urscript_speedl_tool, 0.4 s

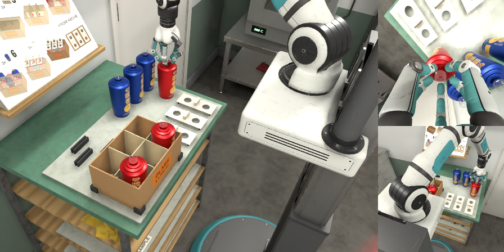R -40 766 1193, 1 100 0, -89 1 45, 37, tips 0 -26 147, 26 -9 146, 16 22 147, -16 22 147, -25 -8 147. Base. Camera 967, 4 69 72, 100 -6 0

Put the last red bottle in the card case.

speedl(in_tool([0.001, -0.001, 0.009, 0.00, 0.00, 0.00]), a=5)
rq_move(219)
set_thumb([0.000, 0.016, 0.000])
set_index([-0.011, 0.005, 0.000])
set_middle([-0.008, -0.011, 0.000])
set_ring([0.008, -0.011, 0.000])
set_little([0.014, 0.005, 0.000])
set_base([0.000, 0.000, 0.000])
